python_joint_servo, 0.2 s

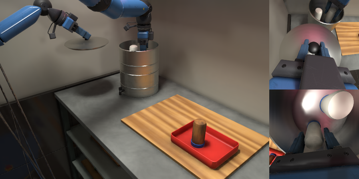R joints 2 48 34 0 -82 66, 686 -242 211, 0 0 -100, 93 36 0, 57. L joints -25 -1 116 8 -66 -10, 524 -20 323, 63 -43 -64, -57 -82 0, 33. Torso joints 845. Base. Camera -342 -816 614, 76 47 -45, 52 -86 -2
right.servo_j([0.042, 0.843, 0.589, -0.004, -1.428, 1.160])
right.gripper.move(0.057)
left.servo_j([-0.431, -0.022, 2.031, 0.143, -1.145, -0.176])
left.gripper.move(0.033)
torso.move(0.845)
base.move(0.000, 0.000, 0.000)

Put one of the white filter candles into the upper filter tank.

right.servo_j([0.042, 0.835, 0.607, -0.002, -1.436, 0.695])
left.servo_j([-0.431, -0.024, 2.033, 0.143, -1.145, -0.175])
left.gripper.move(0.001)
